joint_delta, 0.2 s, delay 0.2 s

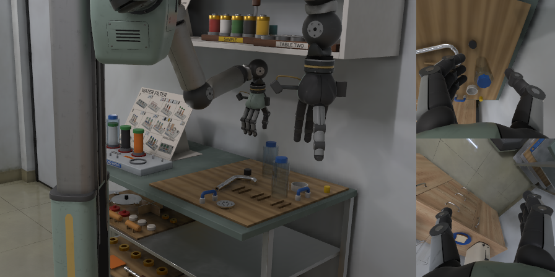R joints 116 53 -126 116 -70 7 59, 467 -301 363, 0 0 -100, 0 100 0, 126, tips 0 -75 145, 23 74 147, 0 74 147, -23 74 147. L joints 17 10 60 88 -51 -103 -141, 405 603 195, 5 10 -99, 64 76 11, 74, tips 0 46 145, 23 -44 146, 0 -45 147, -23 -44 146. Torso joints 946. Base. Camera 288 -1331 614, -4 97 -23, 100 4 2

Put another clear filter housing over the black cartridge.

R501501500502500500501500i500500500m500500500r500500500 L554520436403530480528501t500500500i500500500m500500500r500500500 B500500500
